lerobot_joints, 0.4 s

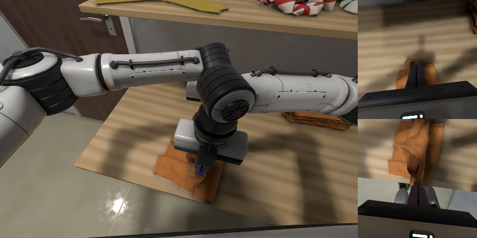R joints 77 27 -78 129 87 -101 119, 286 -68 900, -4 2 -100, -32 -95 0, 2. L joints 86 -2 -90 82 67 -78 -112, 498 -129 891, 34 -17 -93, -31 -95 6, 2. Torso joints 335. Base. Head -3 52. Camera 145 -4 1297, 62 -3 -78, -5 -100 0
{"right_j1.pos": 76.9, "right_j2.pos": 27.0, "right_j3.pos": -78.0, "right_j4.pos": 129.1, "right_j5.pos": 86.6, "right_j6.pos": -100.6, "right_j7.pos": 119.2, "right_grip.pos": 2, "left_j1.pos": 85.7, "left_j2.pos": -2.1, "left_j3.pos": -90.3, "left_j4.pos": 81.7, "left_j5.pos": 66.6, "left_j6.pos": -77.5, "left_j7.pos": -111.6, "left_grip.pos": 1, "t1.pos": 334.9, "forward.pos": 0.0, "left.pos": 0.0, "turn_left.pos": 0.0, "pan.pos": -3.0, "tilt.pos": 51.6}

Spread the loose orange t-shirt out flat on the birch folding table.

{"right_j1.pos": 77.3, "right_j2.pos": 23.9, "right_j3.pos": -78.6, "right_j4.pos": 126.5, "right_j5.pos": 86.3, "right_j6.pos": -100.7, "right_j7.pos": 116.9, "right_grip.pos": 0, "left_j1.pos": 85.8, "left_j2.pos": 1.5, "left_j3.pos": -90.4, "left_j4.pos": 84.9, "left_j5.pos": 66.2, "left_j6.pos": -78.7, "left_j7.pos": -109.3, "left_grip.pos": 0, "t1.pos": 334.9, "forward.pos": 0.0, "left.pos": 0.0, "turn_left.pos": -3.2, "pan.pos": -2.9, "tilt.pos": 51.6}
